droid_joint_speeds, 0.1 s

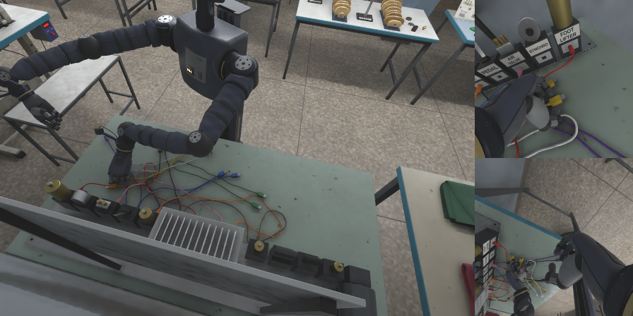R joints 86 29 -81 28 -66 99 -103, 656 -243 154, -24 91 -34, 9 -33 -94, 10, tips 18 29 107, 18 65 108, 6 43 74, -10 41 66, -22 40 59. L joints 75 15 -96 85 37 -80 118, 618 15 4, 14 -22 -97, -83 -56 0, 14, tips 17 -27 106, 17 -67 108, 7 -44 74, -10 -40 66, -22 -39 60. Torso joints 655. Base. Camera 683 678 862, -46 -34 -82, -65 76 5

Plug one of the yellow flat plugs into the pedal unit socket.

[0.00, 0.00, 0.00, 0.00, 0.00, 0.00, 0.00, 0.89, 0.000, 0.000, 0.000, 0.000, 0.000, 0.000, 0.000, 0.000, 0.000, 0.000, 0.000, 0.000, 0.000, 0.000, 0.000, -0.02, -0.01, -0.01, -0.03, -0.02, 0.02, 0.01, 0.85, 0.000, 0.000, 0.000, 0.000, 0.000, 0.000, 0.000, 0.000, 0.000, 0.000, 0.000, 0.000, 0.000, 0.000, 0.000, 0.000, 0.000, 0.000, 0.00]
